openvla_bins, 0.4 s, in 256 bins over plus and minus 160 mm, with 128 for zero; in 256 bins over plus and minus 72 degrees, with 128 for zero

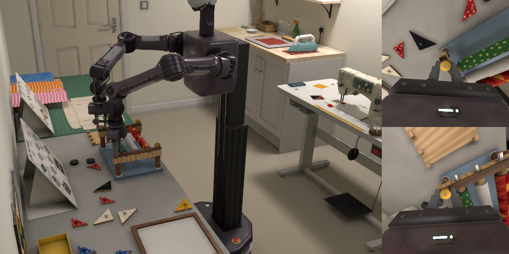R -450 -5 2101, -2 91 42, 100 0 4, 27. L -326 111 1850, -1 91 41, 20 -40 90, 25. Base. Camera 997, 1 -91 -41

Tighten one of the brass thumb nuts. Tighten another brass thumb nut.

128 128 128 127 206 163 2 128 127 128 126 206 163 3 128 128 128
